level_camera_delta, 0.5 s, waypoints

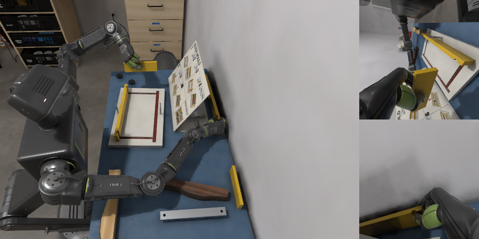R 234 899 760, 24 43 87, 97 -15 -19, 1, tips 15 36 124, 16 60 125, 7 44 66, -9 40 58, -21 40 53. L -182 758 990, 71 71 1, -1 0 100, 6, tips 15 -34 124, 21 -56 125, 4 -54 125, -10 -43 56, -22 -42 51. Base. Camera 946, 3 77 64, 100 -4 0

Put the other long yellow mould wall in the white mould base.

R502499458496501499499t502516494i502485494m500501497r499502498l500501499 L500500500500500500494t500481493i500511496m501510495r500501500l500500500 B500500500
